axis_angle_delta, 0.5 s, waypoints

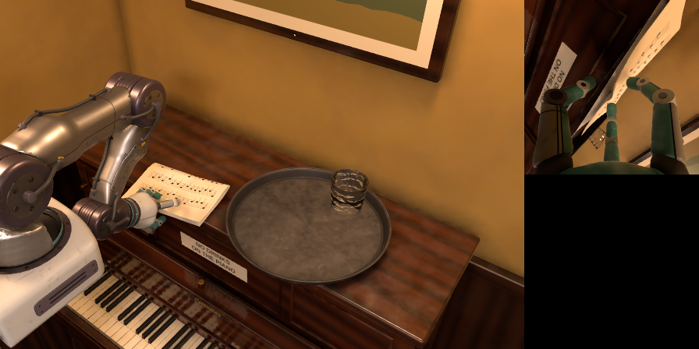R 387 54 1129, 83 13 -54, 53 10 84, 44, tips 0 -30 123, 25 14 123, -25 14 123. Camera -166 -610 1892, 63 46 -63, 59 -81 1

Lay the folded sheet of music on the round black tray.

position: 0.0 0.0 0.0; rotation: 0.40 0.21 -0.89 0.1; gripper: 1.7; thumb: 0.0 -0.1 -0.1; index: -1.8 -1.0 0.0; middle: 1.8 -1.0 0.0
